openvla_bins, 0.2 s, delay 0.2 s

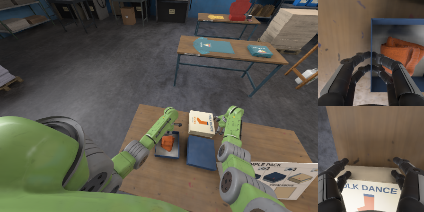R 481 168 881, 3 49 87, -18 86 -48, 105, tips 19 -60 147, 18 60 147, -18 60 147, -18 -60 147. L 75 206 868, 0 61 79, -13 78 -61, 0, tips 18 7 146, 18 -6 147, -18 -6 147, -18 7 146. Base. Camera 857, 0 -61 -79

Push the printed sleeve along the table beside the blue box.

128 128 128 128 128 128 211 128 128 128 128 128 128 128 128 128 128 128 128 128 128 128 128 128 128 11 128 131 128 128 124 128 128 124 128 128 132 128 128 128 128
